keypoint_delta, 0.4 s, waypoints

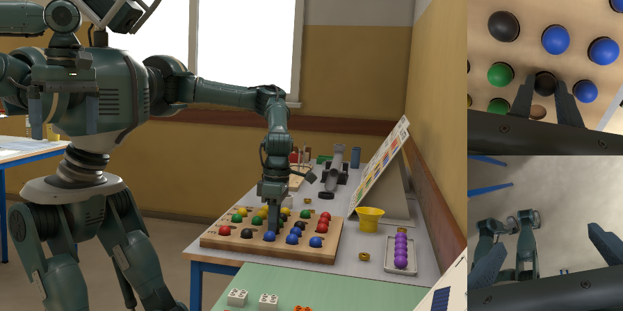R -313 129 953, 0 100 0, -59 0 -81, 110. L 115 389 1221, 0 100 0, -28 0 -96, 27. Base. Camera 431, 1 17 99, 100 -4 0

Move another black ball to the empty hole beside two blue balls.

R500500500 L500500500497500490503500511
